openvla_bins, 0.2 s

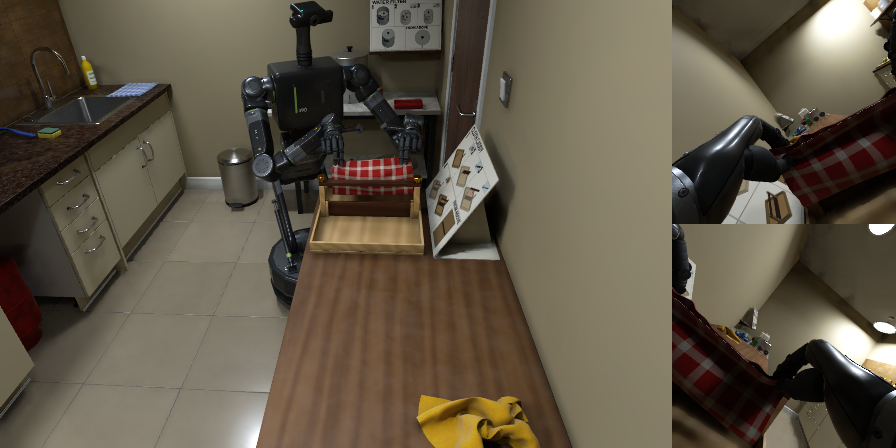R 7 -207 1561, 4 96 -26, -2 -26 -97, 0, tips 14 45 125, 25 56 127, 6 59 124, -10 43 56, -22 42 51. L 228 -207 1534, -11 96 -25, 16 26 95, 2, tips 15 -43 124, 23 -57 125, 7 -61 125, -10 -43 56, -22 -42 51. Base. Camera 833, -4 -84 -54

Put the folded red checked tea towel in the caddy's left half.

128 138 131 127 130 128 0 128 128 128 128 128 128 128 128 128 128 128 128 128 128 128 128 139 132 127 129 129 0 128 128 128 128 128 128 128 128 128 128 128 128 128 128 128 128 128 128
